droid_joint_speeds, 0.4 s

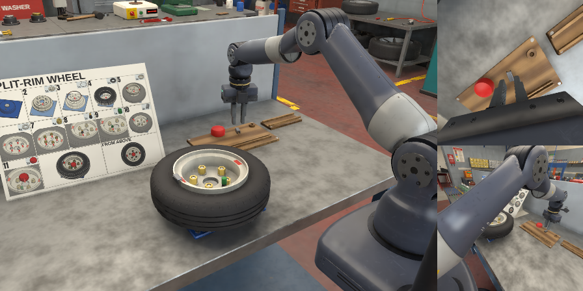R joints 2 65 41 0 73 21, 694 -23 56, 0 0 -100, -38 -92 0, 19. Torso joints 530. Base. Camera -202 661 573, 73 -49 -48, -55 -83 2

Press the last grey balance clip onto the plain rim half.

[0.00, 0.04, 0.02, 0.00, -0.05, -0.12, 0.82, 0.000, 0.000, 0.000, 0.000]
